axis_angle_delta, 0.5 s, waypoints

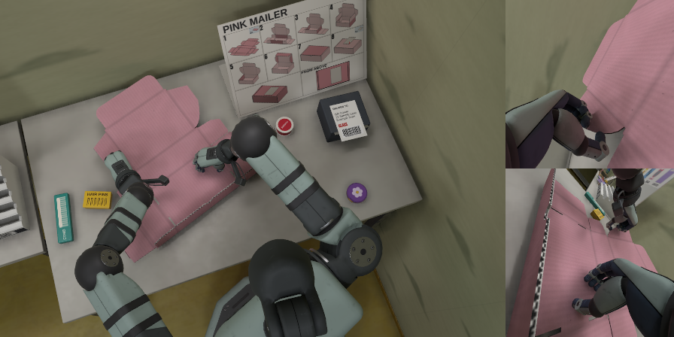R 495 -158 815, 0 -1 -100, 71 70 0, 33, tips 12 16 105, 17 62 105, 3 62 105, -10 63 102. L 668 34 848, 42 10 -90, -90 18 -40, 7, tips 13 -11 94, 17 -26 69, 5 -36 62, -8 -34 56. Base. Camera 75 55 2143, 24 -22 -95, -66 -75 0

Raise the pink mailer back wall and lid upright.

right position: -0.6 -0.2 -1.4; rotation: -0.59 0.80 0.12 2.0; gripper: 3.4; thumb: 0.1 0.0 0.0; index: 0.1 0.1 0.1; middle: 0.0 0.0 0.1; ring: 0.0 0.0 0.0
left position: -0.5 -0.1 1.8; rotation: -0.07 -1.00 -0.02 9.4; gripper: 0.6; thumb: 0.1 -0.2 -0.2; index: 0.0 0.0 0.0; middle: 0.0 0.0 0.0; ring: 0.0 0.0 0.0
base: 0.0 0.0 0.0
